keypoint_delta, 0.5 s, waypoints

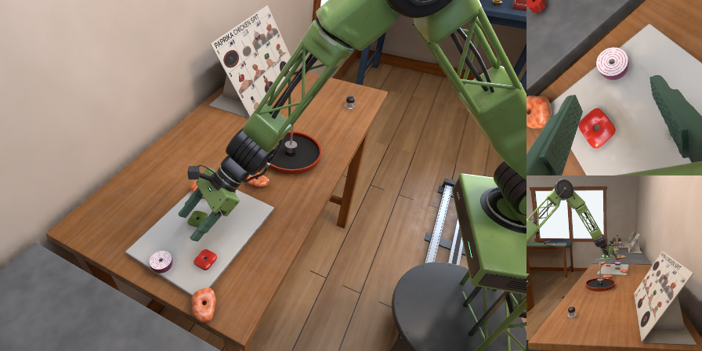R -185 707 566, -64 69 -35, -48 0 88, 72. Base. Camera 815, 0 69 72, 100 1 0

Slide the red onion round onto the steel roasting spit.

R426545459513506497504506491 B500500500
